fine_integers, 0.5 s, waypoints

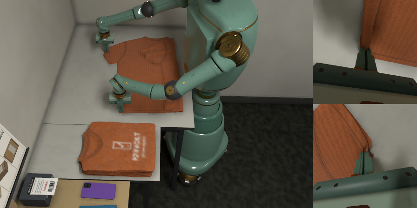R 518 -471 17, 1 0 -100, 98 -21 1, 2. L 521 48 15, 0 0 -100, -97 22 0, 4. Base. Camera 635 1085 1255, -19 -63 -76, -96 27 2
51757,-47149,1658,24433,19660,38,178,52114,4786,1498,-19564,24537,-20,362,0,0,0

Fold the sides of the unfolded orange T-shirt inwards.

49491,-46608,5339,24314,19573,223,0,51025,5057,3310,-19487,24245,-580,0,6,-1,0
